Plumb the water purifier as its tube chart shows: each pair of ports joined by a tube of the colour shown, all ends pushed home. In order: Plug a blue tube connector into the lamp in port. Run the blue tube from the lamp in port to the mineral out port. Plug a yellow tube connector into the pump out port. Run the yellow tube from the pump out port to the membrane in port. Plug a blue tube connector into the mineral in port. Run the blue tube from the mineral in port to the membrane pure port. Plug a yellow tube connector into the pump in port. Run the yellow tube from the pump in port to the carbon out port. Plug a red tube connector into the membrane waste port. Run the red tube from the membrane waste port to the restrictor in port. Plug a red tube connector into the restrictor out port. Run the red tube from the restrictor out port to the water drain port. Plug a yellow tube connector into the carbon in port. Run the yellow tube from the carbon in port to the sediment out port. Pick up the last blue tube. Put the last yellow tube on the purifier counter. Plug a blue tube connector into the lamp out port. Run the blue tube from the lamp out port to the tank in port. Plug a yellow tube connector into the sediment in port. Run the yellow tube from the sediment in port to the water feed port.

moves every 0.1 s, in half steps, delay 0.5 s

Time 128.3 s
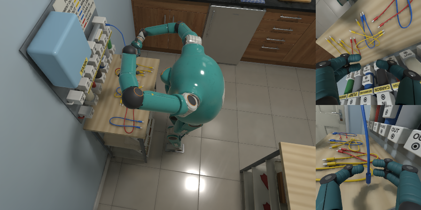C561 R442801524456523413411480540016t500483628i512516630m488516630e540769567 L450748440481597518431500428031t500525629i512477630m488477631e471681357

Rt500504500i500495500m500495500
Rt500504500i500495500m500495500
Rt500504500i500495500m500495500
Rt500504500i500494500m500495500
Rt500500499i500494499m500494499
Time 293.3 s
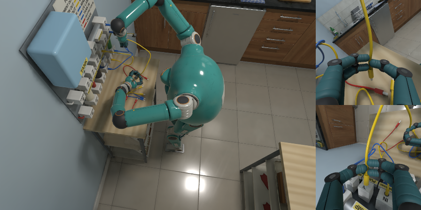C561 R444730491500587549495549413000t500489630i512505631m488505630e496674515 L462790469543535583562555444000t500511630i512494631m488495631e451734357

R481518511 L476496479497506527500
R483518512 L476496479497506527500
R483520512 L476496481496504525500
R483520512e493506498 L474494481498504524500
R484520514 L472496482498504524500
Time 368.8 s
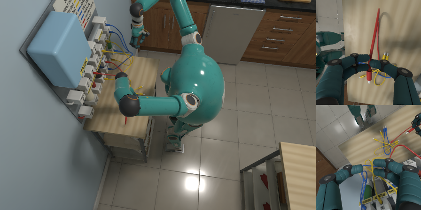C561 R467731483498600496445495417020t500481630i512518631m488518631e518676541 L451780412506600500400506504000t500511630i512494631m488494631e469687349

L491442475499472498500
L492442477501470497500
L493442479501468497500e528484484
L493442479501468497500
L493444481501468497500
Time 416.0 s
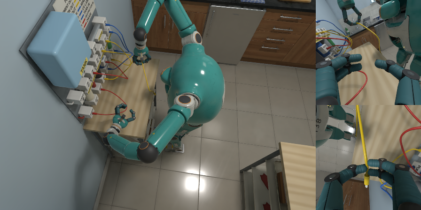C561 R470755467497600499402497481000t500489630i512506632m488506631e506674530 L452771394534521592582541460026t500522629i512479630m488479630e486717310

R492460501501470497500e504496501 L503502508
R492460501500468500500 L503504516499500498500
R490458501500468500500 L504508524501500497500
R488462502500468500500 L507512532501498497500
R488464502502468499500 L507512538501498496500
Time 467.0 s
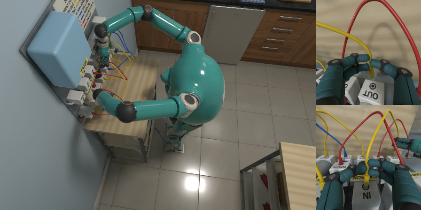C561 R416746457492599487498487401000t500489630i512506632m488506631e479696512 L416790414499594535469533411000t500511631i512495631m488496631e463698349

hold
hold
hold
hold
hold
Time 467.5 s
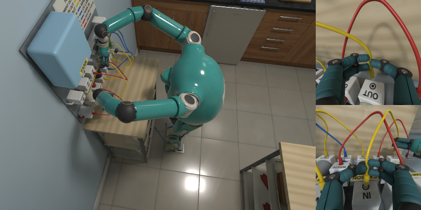C561 R416746457492599487498487401000t500489630i512506632m488506631e479696512 L416790414499594535469533411000t500511631i512495631m488496631e463698349

hold
hold
hold
hold
hold
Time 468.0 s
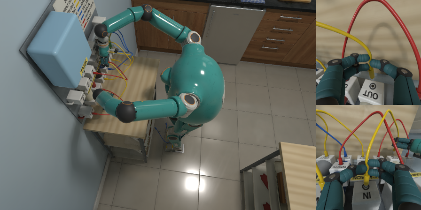C561 R416746457492599487498487401000t500489630i512506632m488506631e479696512 L416790414499594535469533411000t500511631i512495631m488496631e463698349

hold
hold
hold
hold
hold
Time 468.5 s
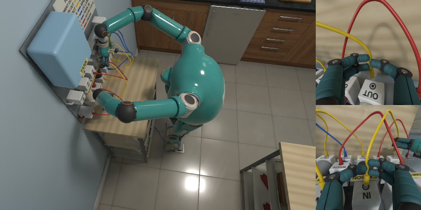C561 R416746457492599487498487401000t500489630i512506632m488506631e479696512 L416790414499594535469533411000t500511631i512495631m488496631e463698349

hold
R496500501
R492500501
R490500501
R491498503
R491498503
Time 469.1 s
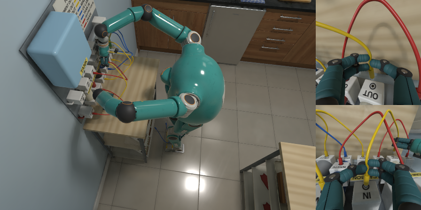C561 R416746457492599487498487401000t500489630i512506632m488506631e479696512 L416790414499594535469533411000t500511631i512495631m488496631e463698349

R491498503
R489500504
R488500502
R488500502
R487498505501500502500
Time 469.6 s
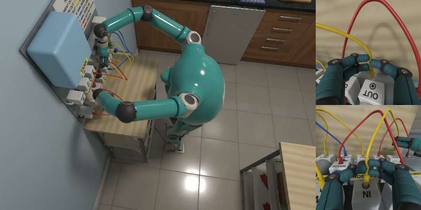C561 R415746457492599487498487401000t500489630i512506632m488506631e478696511 L416790414499594535469533411000t500511631i512495631m488496631e463698349

hold
R487500505
R485500505
hold
R488500502
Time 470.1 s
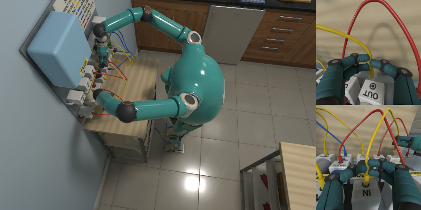C561 R415746458492599487498487401000t500489630i512506632m488506631e478697510 L417790414498594535469533411000t500511631i512495631m488496631e463698349

R488500502
R486500503
hold
R487500505
R485500505
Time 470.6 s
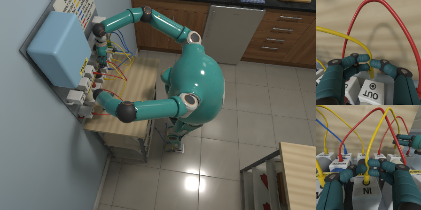C561 R413746458491599487498487401000t500489630i512506632m488506631e478697509 L416790414499594535469533411000t500511631i512495631m488496631e463698349

hold
R483500506
hold
hold
hold
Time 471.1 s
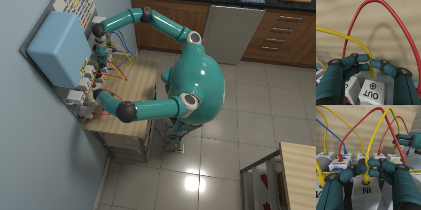C561 R413746458491599487498487401000t500489630i512506632m488506631e478697509 L417790414498594535469533411000t500511631i512495631m488496631e463698349

hold
hold
hold
hold
hold
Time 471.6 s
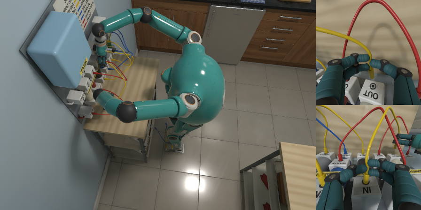C561 R413746458492599487498487401000t500489630i512506631m488506631e477697509 L417790414498594535469533411000t500511631i512495631m488496631e463698349

hold
hold
hold
hold
hold
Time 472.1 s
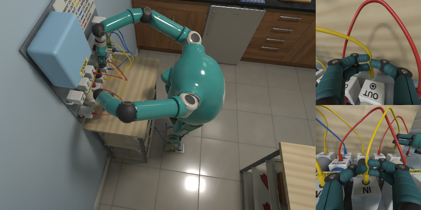C561 R413746458492599487498487401000t500489630i512506631m488506631e477697509 L417790414498594535469533411000t500511631i512495631m488496631e463698349

hold
hold
hold
hold
hold
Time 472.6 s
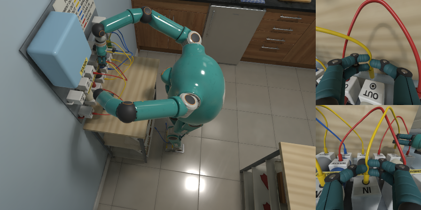C561 R413746458492599487498487401000t500489630i512506631m488506631e477697509 L417790414498594535468533411000t500511631i512495631m488496631e463698349

hold
hold
hold
hold
hold
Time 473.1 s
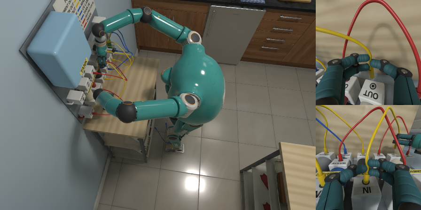C561 R413746458491599487498487401000t500489630i512506631m488506631e477697509 L417790414498594535469533411000t500511631i512495631m488496631e463698349

hold
hold
hold
hold
hold
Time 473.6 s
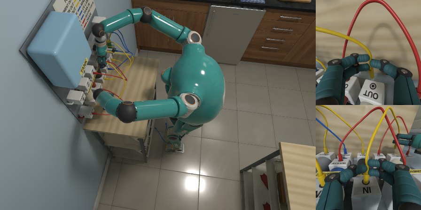C561 R413746458491599487498487401000t500489630i512506631m488506631e477697509 L417790414498594535469533411000t500511631i512495631m488496631e463698349

hold
hold
hold
hold
hold
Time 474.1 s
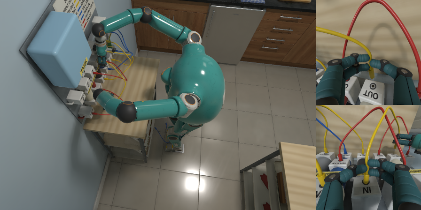C561 R413746458491599487498487401000t500489630i512506631m488506631e477697509 L417790414498594535469533411000t500511631i512495631m488496631e463698349

hold
hold
hold
R487502505
R495502504
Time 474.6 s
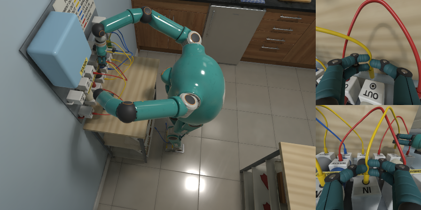C561 R413746458491599487498487401000t500489630i512506631m488506631e477697509 L417790414498594535468533411000t500511631i512495631m488496631e463698349

R503500503
R507500502
R508500499
R508500499 L500500500
R508500499
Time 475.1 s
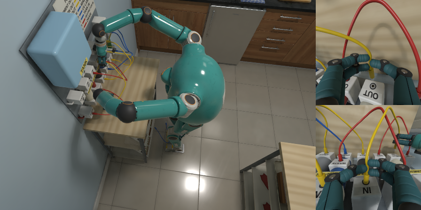C561 R413746458491599487498487401000t500489630i512506631m488506631e478697510 L417790414498594535469533411000t500511631i512495631m488496631e463698349

hold
hold
R504500499
hold
hold
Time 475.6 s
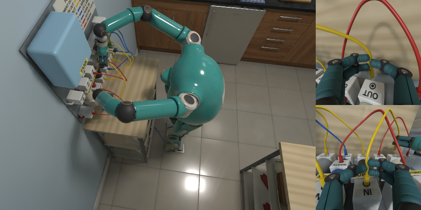C561 R415746458491599487498487401000t500489630i512506631m488506631e479696511 L416791414499594535469533411000t500511631i512495631m488496631e463698349

hold
hold
hold
hold
hold
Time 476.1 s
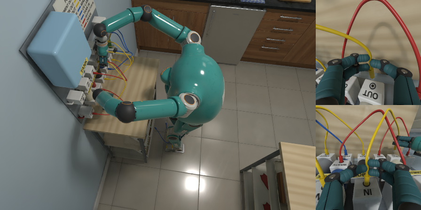C561 R415746458491599487498487401000t500489630i512506631m488506631e478696511 L416790414499594535469533411000t500511631i512495631m488496631e463698349

hold
hold
hold
hold
hold
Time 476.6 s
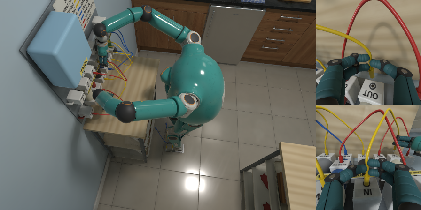C561 R415746458491599487498487401000t500489630i512506631m488506631e478696511 L416791414499594535469533411000t500511631i512495631m488496631e463698349

hold
hold
hold
hold
hold
